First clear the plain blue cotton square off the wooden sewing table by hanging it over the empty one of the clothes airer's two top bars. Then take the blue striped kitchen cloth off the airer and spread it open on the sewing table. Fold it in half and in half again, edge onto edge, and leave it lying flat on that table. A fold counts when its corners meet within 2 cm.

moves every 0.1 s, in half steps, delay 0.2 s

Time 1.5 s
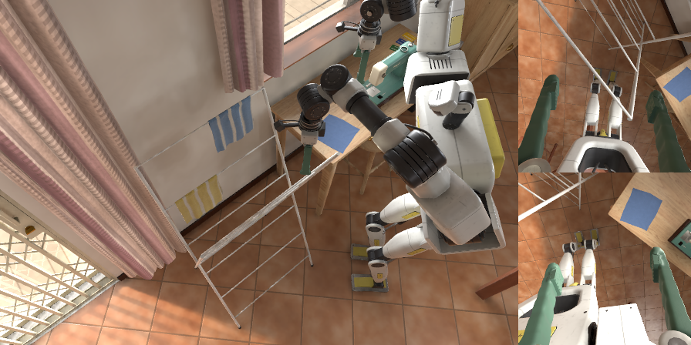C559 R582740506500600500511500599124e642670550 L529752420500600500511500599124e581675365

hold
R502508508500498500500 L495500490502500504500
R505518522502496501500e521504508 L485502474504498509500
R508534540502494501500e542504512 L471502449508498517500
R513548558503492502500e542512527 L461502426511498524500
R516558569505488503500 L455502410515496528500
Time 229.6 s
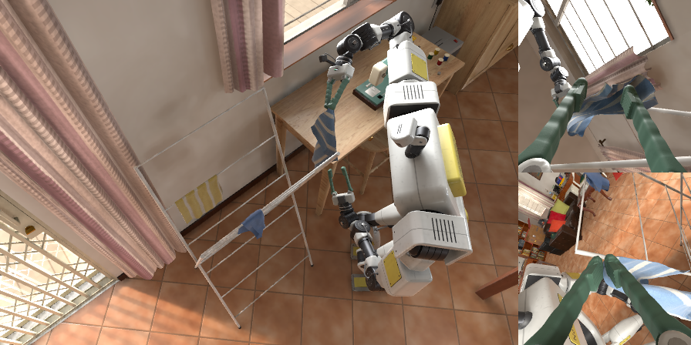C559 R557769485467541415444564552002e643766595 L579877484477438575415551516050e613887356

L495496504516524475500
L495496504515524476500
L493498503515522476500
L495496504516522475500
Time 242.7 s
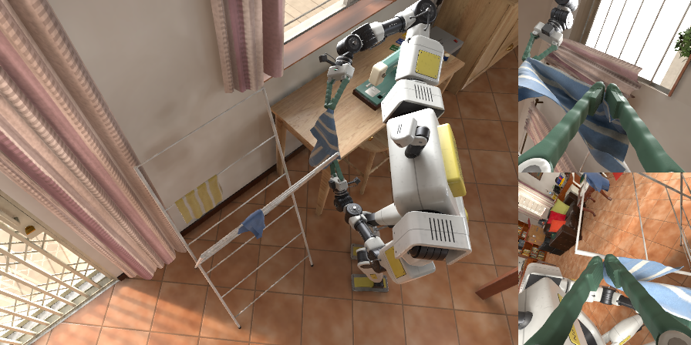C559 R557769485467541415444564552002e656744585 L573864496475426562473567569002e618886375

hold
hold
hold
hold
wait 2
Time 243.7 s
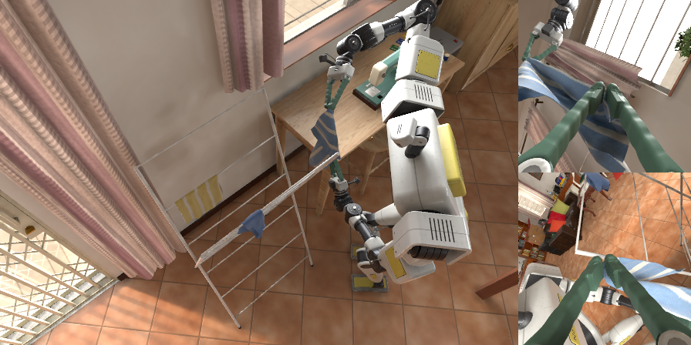C559 R557769485467541415444564552002e656744585 L573864496475426562473567569002e618886375

hold
hold
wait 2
Le490498501
hold
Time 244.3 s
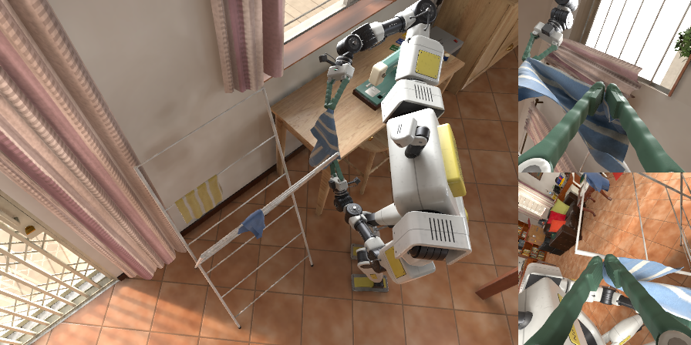C559 R557769485467541415444564552002e656744585 L573864496475426562473567569002e618886375

R500500504 L499498502
R498502522502504501500 L499492506497500498500e492500495
R494506543505508503500 L498484511493502496500
R492510568511512505500 L499480513493504493500
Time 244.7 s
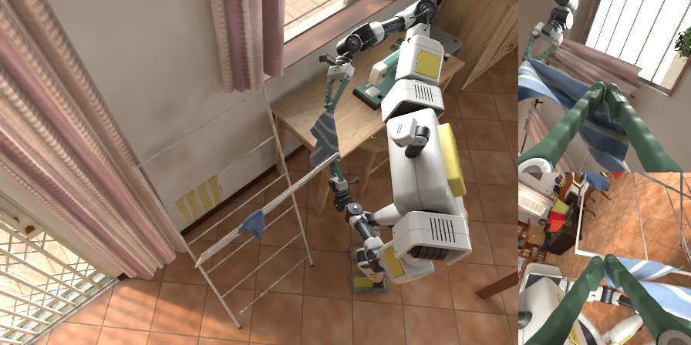C559 R557770486467541415444564553002e657745585 L573864496475426562473567569002e616886375

R490512588514516504500e554508494 L499478516493504493500
R488512599516520505500e559500485 L497474519489506491500
R487514603517520506500e558494480 L496470521488506490500
R486514605517520506500e553488476 L498468522486506489500
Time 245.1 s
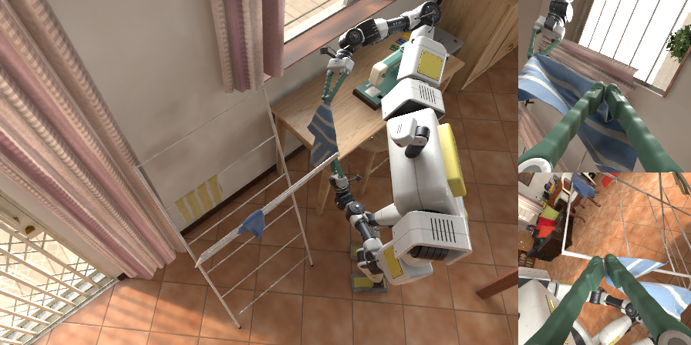C559 R555772502457545422448558562002e667748585 L573859499473431567478573565002e615886372

R487514607517520506500e548482473 L497468524486506489500
R487514607516522508500e541482472 L495468523486506489500
R487516607516522508500e537480471 L497470524486506489500
R487516607517522506500 L497472524486506489500
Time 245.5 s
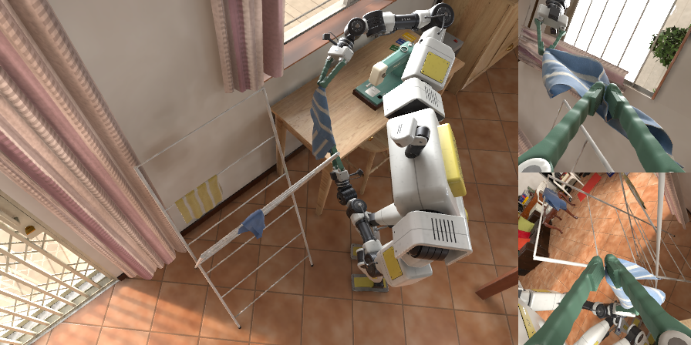C559 R552775525444550434455548575002e677746580 L572852504471441575488580558002e612886369

R488520606516522505500 L495474523486506489500
R486524605514524504500 L495478523486508489500
R485528604514526504500 L495480523486506489500
R486534602515528502500 L494484520487506487500
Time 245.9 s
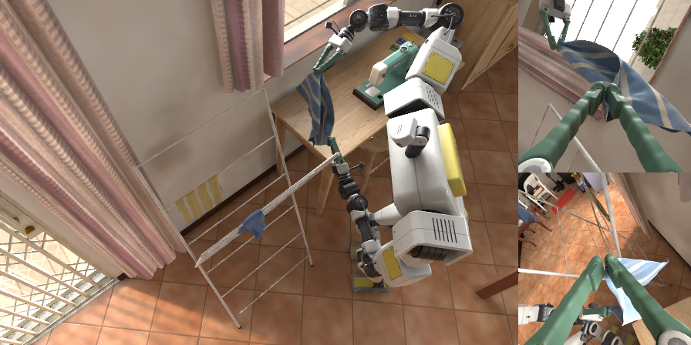C559 R549779548432554450466537586002e682744576 L571846510470452582497587550002e610886370

R485540599513528501500e505486489 L494488520487506487500
R484546596511530502500e499490494 L494490520486504489500
R485554592509532501500 L494492520486504489500
R485562588506536499500 L496498518484506488500
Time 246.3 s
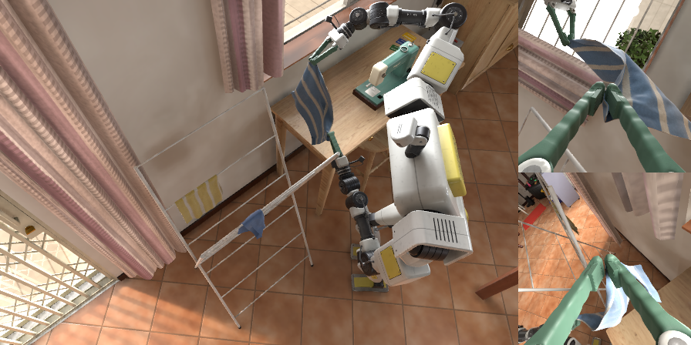C559 R546786570423556469483528594002e683742575 L570843514470463588508591541002e608885372

R487568581504536498500 L494502517484506488500
R486574571503536495500 L494502517487504487500
R487580563501538494500 L494502517487504487500
R487584555499538494500 L495506516486504489500
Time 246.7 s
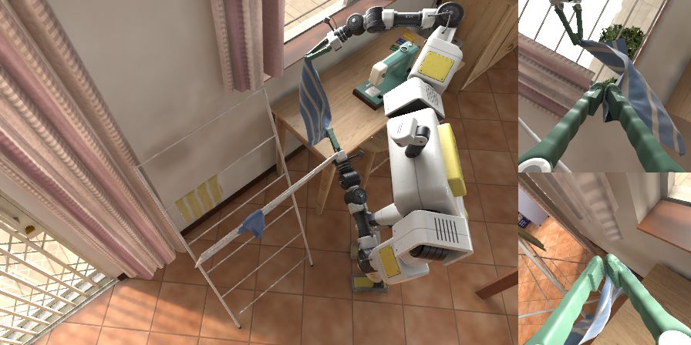C559 R543800589419558491507525597002e680744577 L569843518470476592517594530002e605884375

R486584548496538495500e459512524 L496506514488504490500
R490586543497538493500 L494504513489504491500e475492510
R491586541495536492500 L495504511489502491500e467490508
R489586540494536494500 L496504510491502492500e466488505
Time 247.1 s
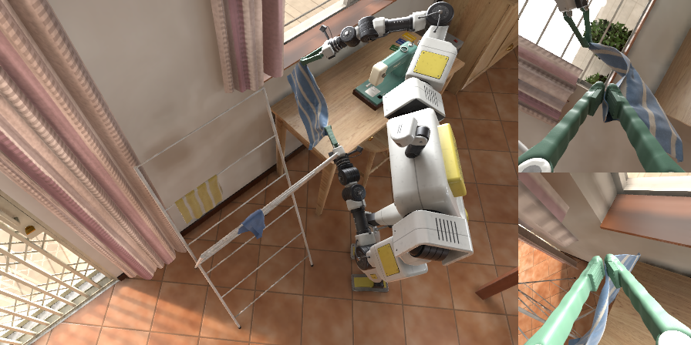C559 R540818601422561512535526590002e671747583 L568844522471487595526594521002e602882378

R489586540494536494500 L497502508494502494500e470490502
R491582537497534493500 L499502506495502497500e472490499
R493572533497530493500 L499502502497502498500e478492498
R494552525498522496500 Le487496499
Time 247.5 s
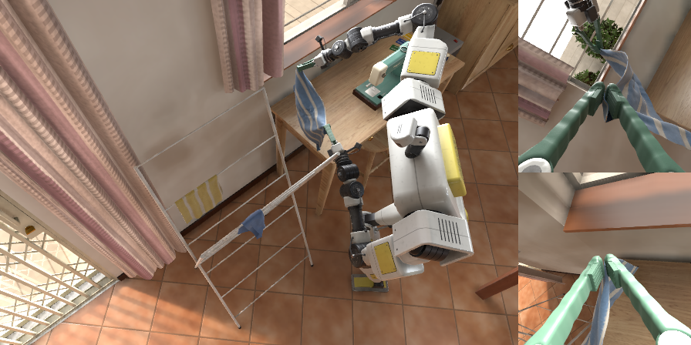C559 R538835609429565527555527579002e663753588 L567844523472493596531594516002e596880379

R497532517498514499500
R500514507
R500504500500502500500
hold
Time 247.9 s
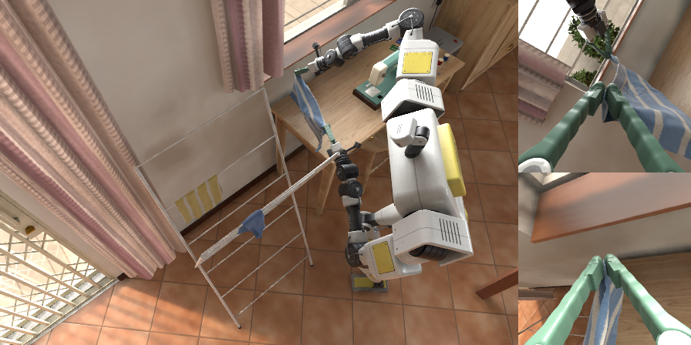C559 R537847615437568538569526568002e655762593 L567845524473495596532594514002e593880378

hold
R500500500
hold
hold
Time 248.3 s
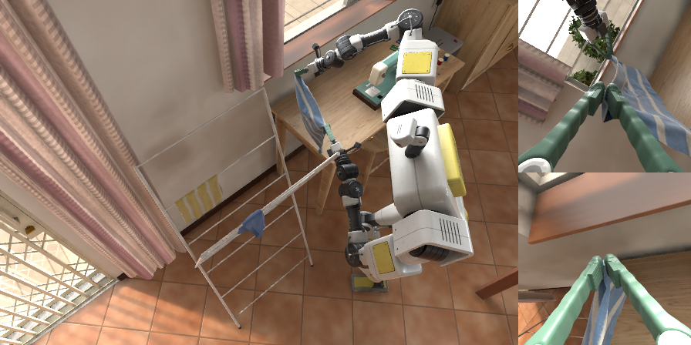C559 R537847615437568538569526567002e654762593 L567844524473495596532594514002e593880378

hold
hold
hold
hold
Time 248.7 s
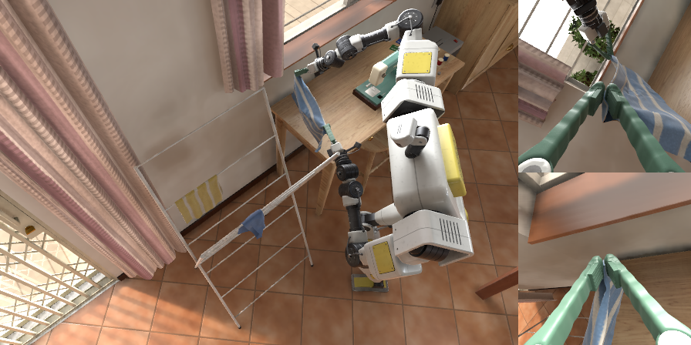C559 R537847615437568538569526567002e654762593 L567844524473495596532594514002e593880378

hold
hold
hold
hold
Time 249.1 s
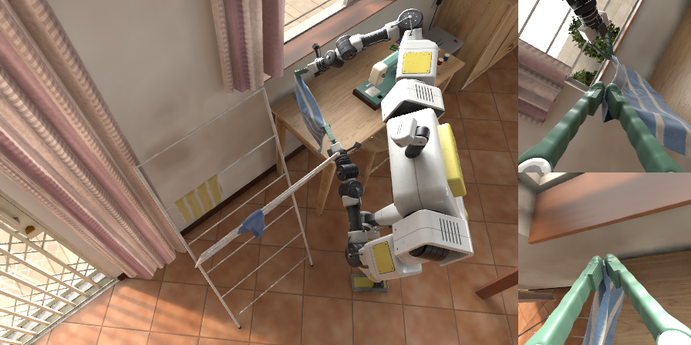C559 R537847615437568538569526567002e654762593 L567844524473495596532594514002e593880378

hold
hold
hold
hold
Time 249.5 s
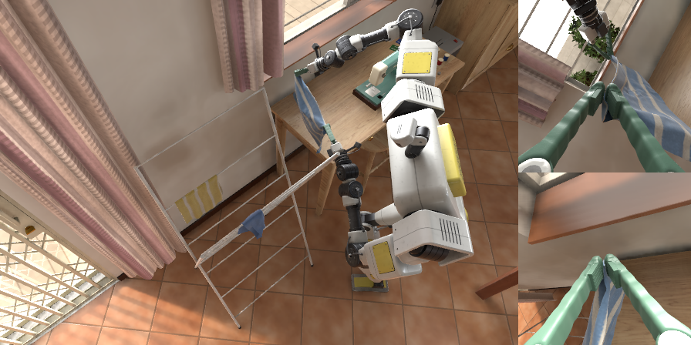C559 R537847615437568538569526567002e654762593 L567844524473495596532594514002e593880378

hold
hold
hold
hold
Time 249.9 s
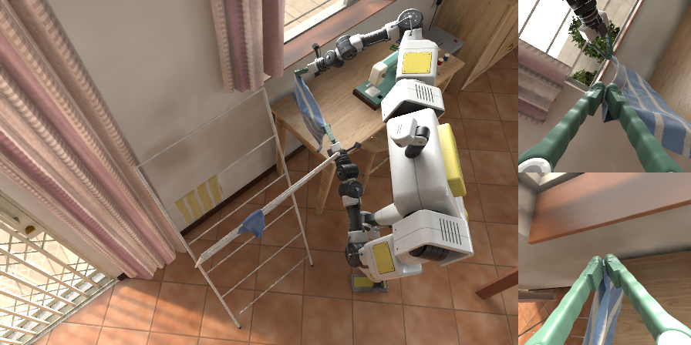C559 R537847615437568538569526567002e654762593 L567844524473495596532594514002e593880378

hold
hold
hold
hold
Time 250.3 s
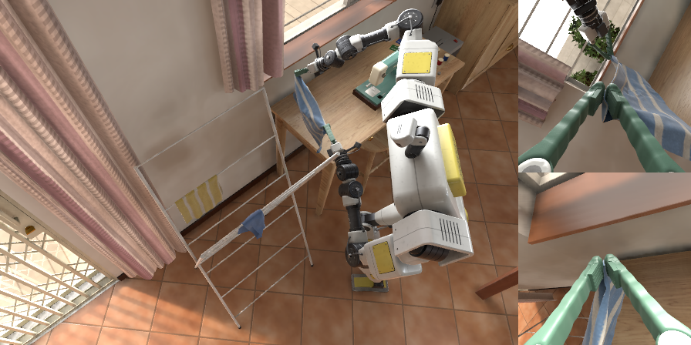C559 R537847615437568538569526567002e654762593 L567844524473495596532594514002e593880378

hold
hold
hold
hold
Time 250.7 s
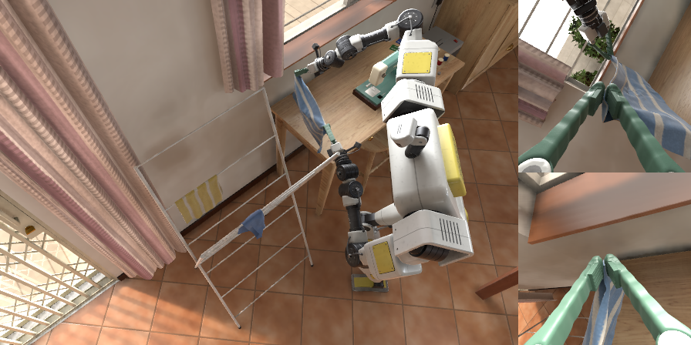C559 R537847615437568538569526567002e654762593 L567844524473495596532594514002e593880378

hold
hold
hold
hold
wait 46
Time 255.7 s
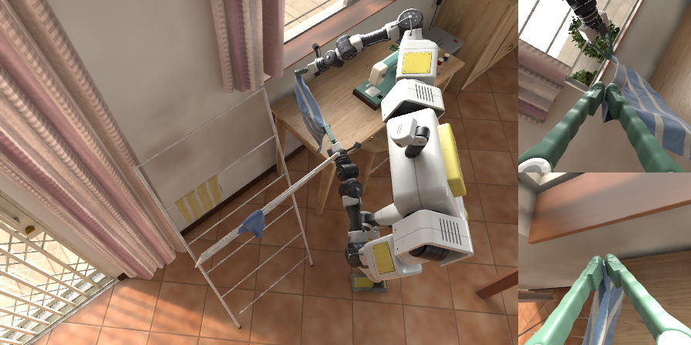C559 R537847615437568538569526567002e654762593 L567844524473495596532594514002e593880378

hold
hold
hold
hold
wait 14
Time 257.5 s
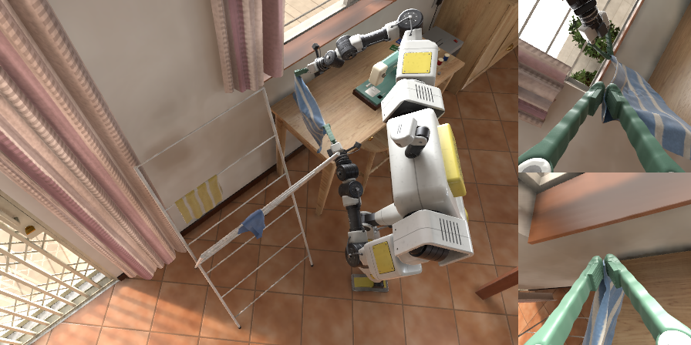C559 R537847615437568538569526567002e654762593 L567844524473495596532594514002e593880378

hold
hold
hold
hold
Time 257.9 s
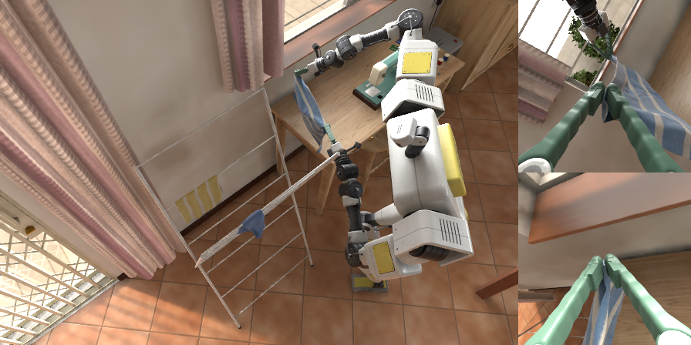C559 R537847615437568538569526567002e654762593 L567844524473495596532594514002e593880378

hold
hold
hold
hold
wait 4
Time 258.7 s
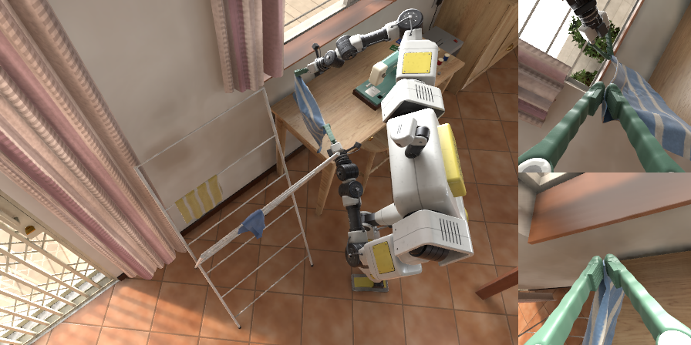C559 R537847615437568538569526567002e654762593 L567844524473495596532594514002e593880378

hold
hold
hold
hold
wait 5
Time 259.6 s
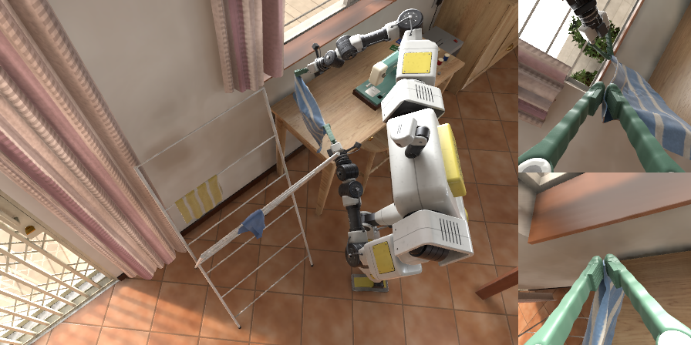C559 R537847615437568538569526567002e654762593 L567844524473495596532594514002e593880378

hold
hold
hold
hold
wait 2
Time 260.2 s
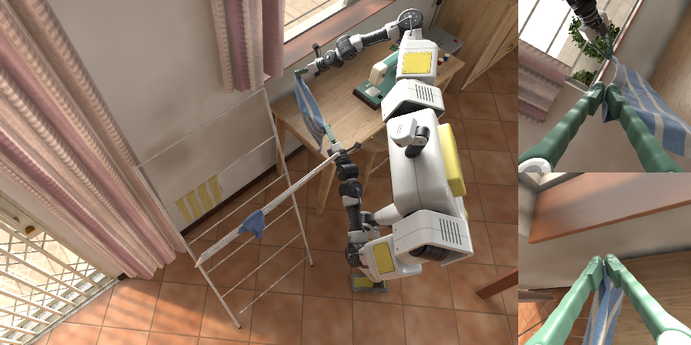C559 R537847615437568538569526567002e654762593 L567844524473495596532594514002e593880378

hold
hold
hold
hold
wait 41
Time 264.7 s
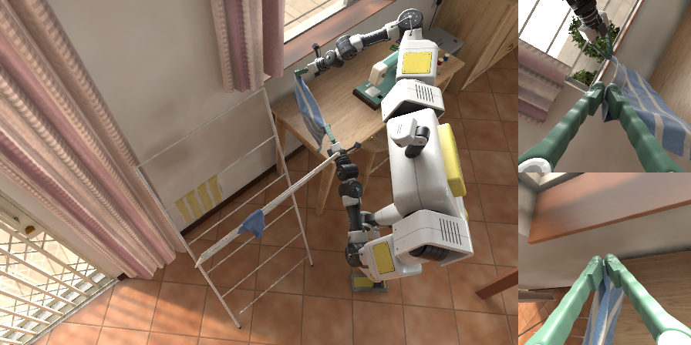C559 R537847615437568538569526567002e654762593 L567844524473495596532594514002e593880378

hold
hold
hold
hold
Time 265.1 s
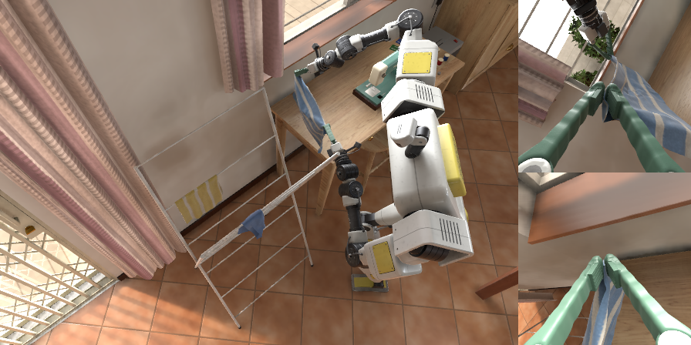C559 R537847615437568538569526567002e654762593 L567844524473495596532594514002e593880378

hold
hold
hold
hold
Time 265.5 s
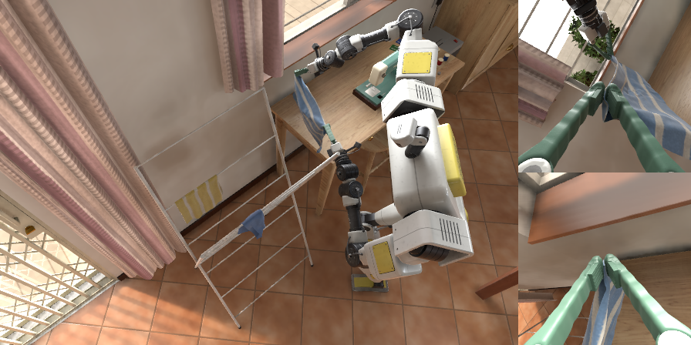C559 R537847615437568538569526567002e654762593 L567844524473495596532594514002e593880378

hold
hold
hold
hold
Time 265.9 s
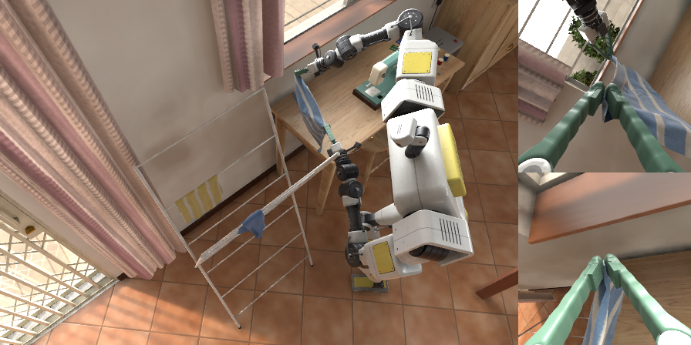C559 R537847615437568538569526567002e654762593 L567844524473495596532594514002e593880378

hold
hold
Le479490496
Le458482492
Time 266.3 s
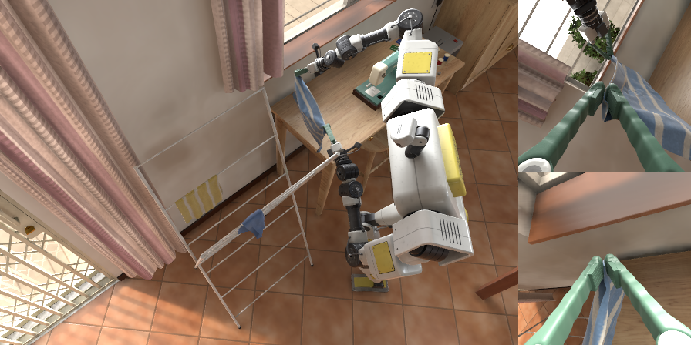C559 R537847615437568538569526567002e654762593 L567844524473495596532594514002e593880378

Le452480494
Le454480495
Le455478496
R499500502 L499500502e456476498
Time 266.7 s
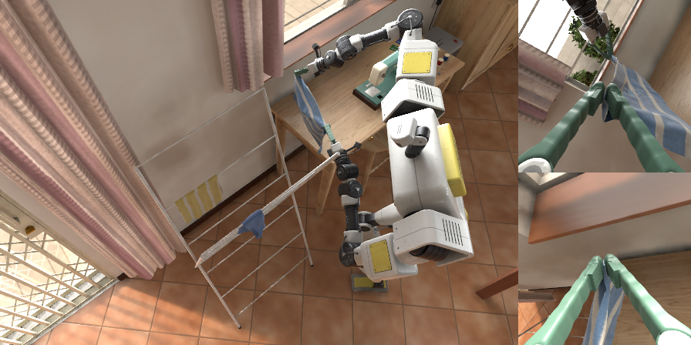C559 R537847615437568538569526567002e654762593 L567844524473495596532594514002e584876377

R489510510499502494500 L485510509499502497500e462478500
R477524521496502488500 L468522518497506493500
R475534525495504485500 L464528520497508493500
R478534524495504485500e468592520 L467528519497506493500
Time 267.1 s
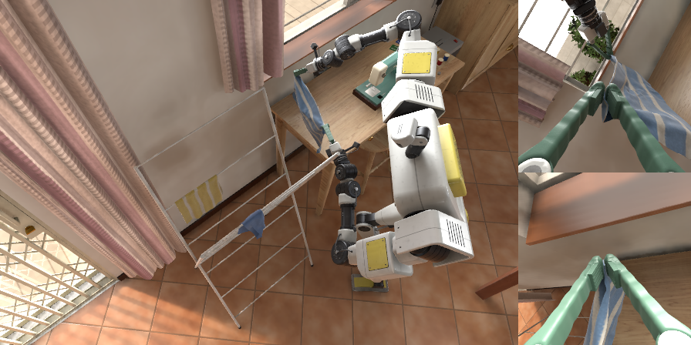C559 R535849617440571537571524567002e651767595 L564847525474496597534593513002e576871377

R489534521496504488500e478614517 L479532515495504492500
R501544517497504489500 L496540514494504494500
R511552512497504489500 L510546511494504494500
R522556509497504489500 L520548510493504493500
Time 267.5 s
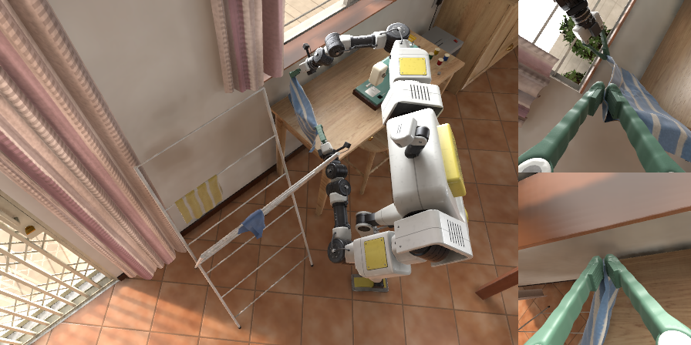C559 R532856621447577535574521564002e646783598 L559853529478499597539592510002e574869378

R529548506499504490500 L528548508493502493500
R538544507499506490500 L538546507495502497500
R546542510499508490500e504442500 L546546510495504497500
R546542513498510492500e504440500 L546544513495504497500e514504504
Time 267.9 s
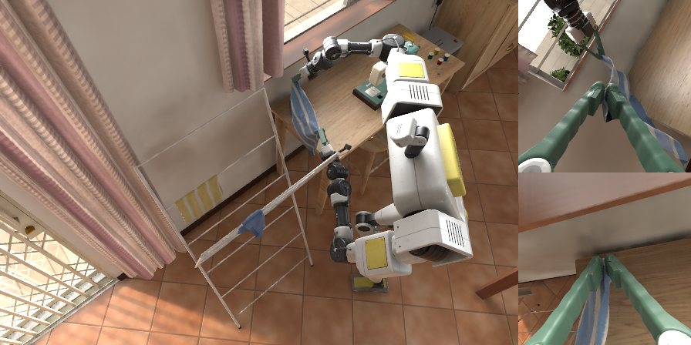C559 R538869623456582536578515561002e645795599 L565864531480505598543590504002e578872379

R545542512498510492500 L546544513495504497500e520510510
R546542510498508492500 L545544512495504497500
R549540512498508492500 L547542511495504497500
R549540512496510491500 L547542511495504497500
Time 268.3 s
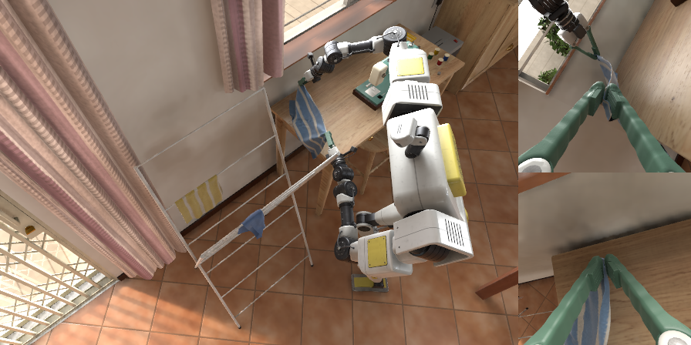C559 R548878626464585538582511556002e646786598 L575874534484509598545589500002e583874381

R547540511496510491500 L546542513495504497500
R546540513499510490500 L545542512495504497500
R546542513499510490500 L546544510493504496500
R547542511499510490500 L547544511493504496500
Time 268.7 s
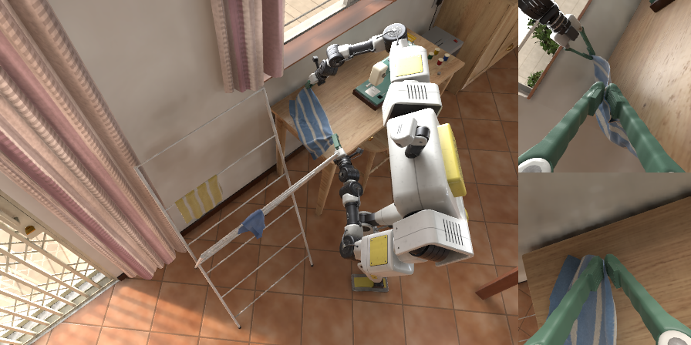C559 R558887628472588539587506549002e646784598 L585883536487513598547588495002e589876384

R547540511499508490500 L546542513495504497500
R547540511498510492500 L547544511495504497500
R547542511498510492500 L546544510495504497500
R547540511499510490500 L547544511495504497500e518500516
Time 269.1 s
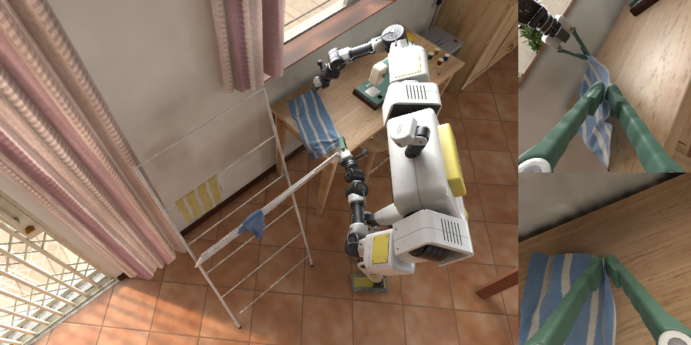C559 R569896631481590539590500543002e646785598 L596893539490517598549586490002e595878386

R543538510499508490500 L543540510495504497500e507496519
R537534509500508493500 L537534509495504497500e504494517
R527524505500506496500 L526522507e499494513
R512508503 L512510503
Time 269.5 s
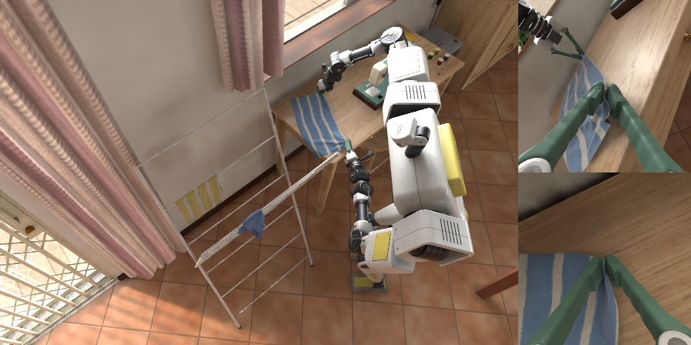C559 R578905633489591540593495537002e646789599 L605902541493520598551585486002e598877390

hold
hold
R500500500
hold
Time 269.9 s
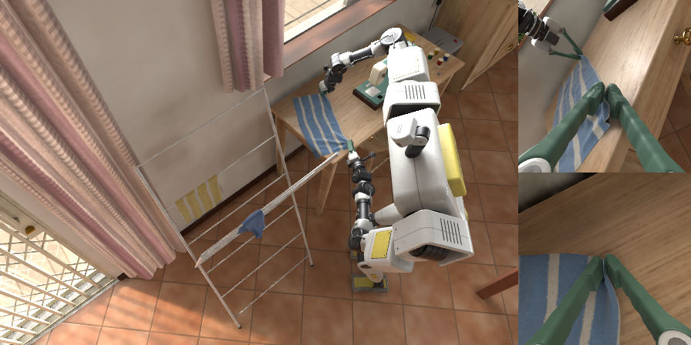C559 R580905633490591540593494536002e646789599 L607903541493521598551585485002e598877391

hold
hold
hold
hold
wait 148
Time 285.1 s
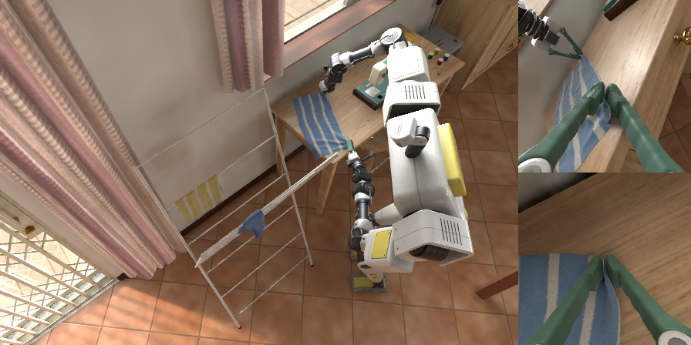C559 R580906633490591540593494536002e646789599 L606903541493521598551585485002e598877391

hold
hold
hold
hold
hold
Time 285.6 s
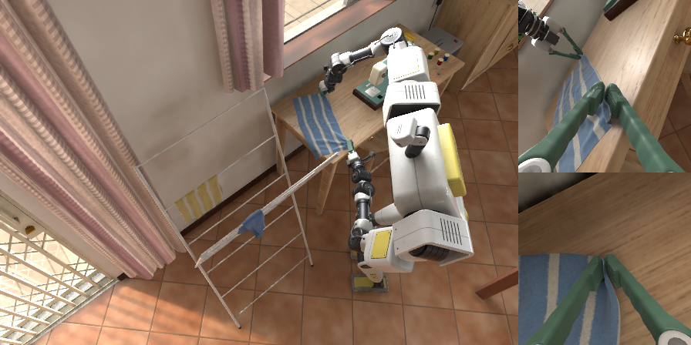C559 R580906633490591540593494536002e646789599 L606903541493521598551585485002e598877391

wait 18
R510500504 L507500500499506509500
R521500508 L514500500498512518500
R524500510 L517500499498514522500
R521500508 L517498499499514521500
R513500506 L510498499501508513500
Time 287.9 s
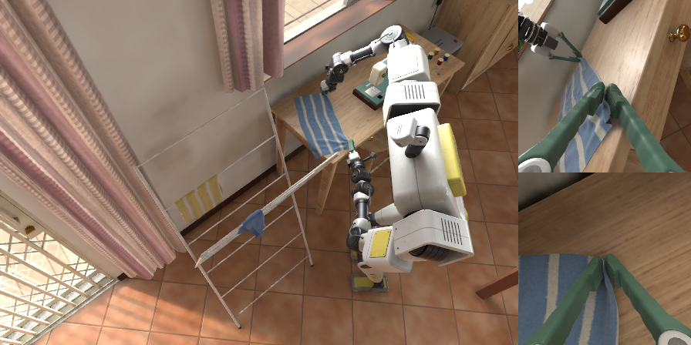C559 R583906635490591540593494536002e646784598 L609903541498521598540590482002e595876391

L504500500
hold
hold
R500500500500500500523 L500500500500500500515
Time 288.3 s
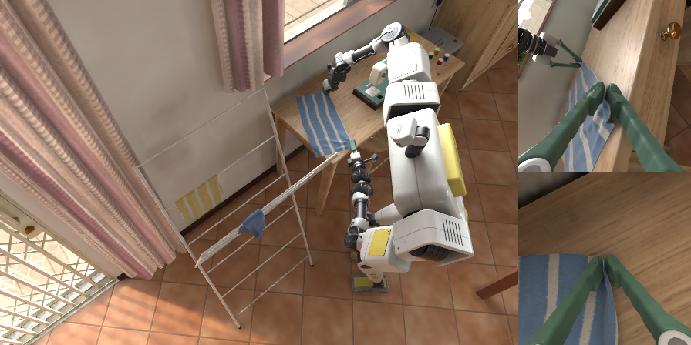C559 R585906635490591540593494536002e645782598 L610903541500521598535592481002e593875392

hold
hold
hold
hold
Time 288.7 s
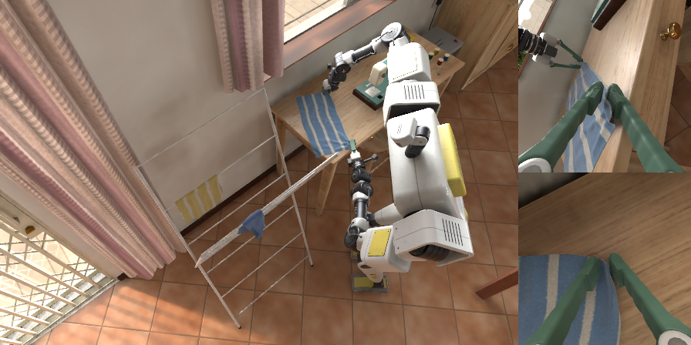C559 R585906635490591540593494536025e645782598 L610903541500521598535592481017e593875392

R511500502 L504498490
R526502504 L513496475
R535500508 L520496465
R539500510 L522494462500500500506
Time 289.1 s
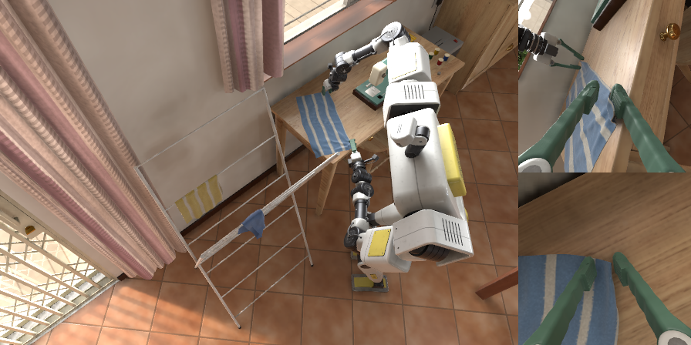C559 R587906636490591540593494536025e645780598 L611902539500521598535592481017e593876389

R539496510 L511490460
R533488507498500499506 L498484458500500500513
R518464504 L483478459e468498461
R500442500500500500509 L474476462e464492463
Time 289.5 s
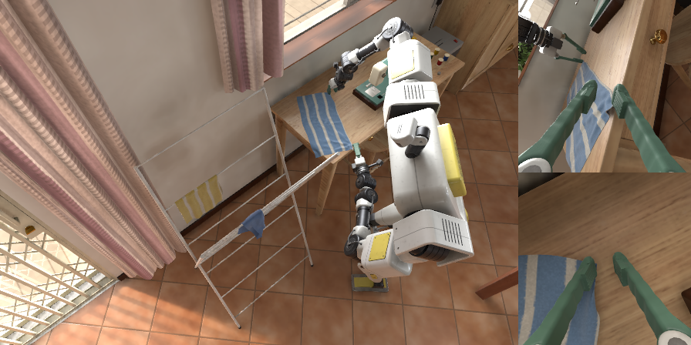C559 R595905638491591540593494536025e645772597 L614900530500521598535592480030e592878381

R492436497 L478482475e474494474
R492446497 L490492489e490498489
R496466500 Le498500499
L501500503
